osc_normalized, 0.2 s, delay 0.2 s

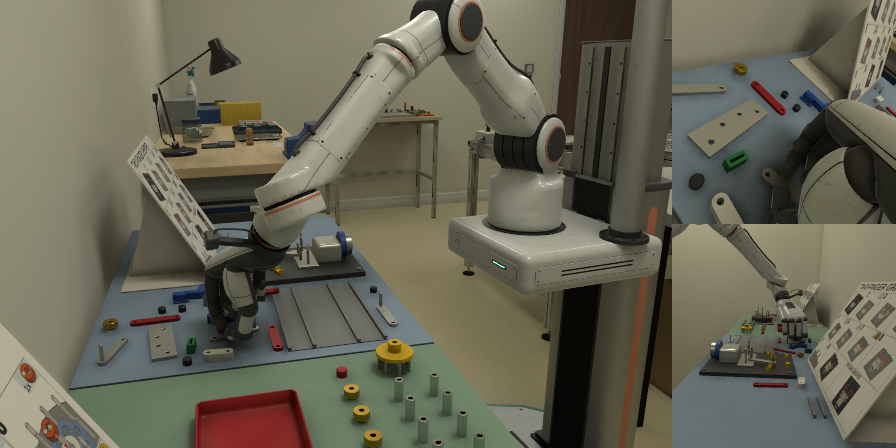R 715 125 820, 12 4 -99, 31 -95 0, 0, tips 24 50 155, 26 81 157, 9 61 101, -14 57 90, -30 56 81. Base. Camera 804 1018 1264, -29 -92 -28, -95 31 -2

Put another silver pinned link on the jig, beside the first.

[-0.005, -0.045, 0.111, -0.002, 0.000, 0.070, 0.99, 0.000, 0.000, 0.000, 0.000, 0.000, 0.000, 0.000, 0.003, -0.013, 0.000, 0.007, -0.015, -0.004, 0.005, -0.016, 0.000, 0.000, 0.000]
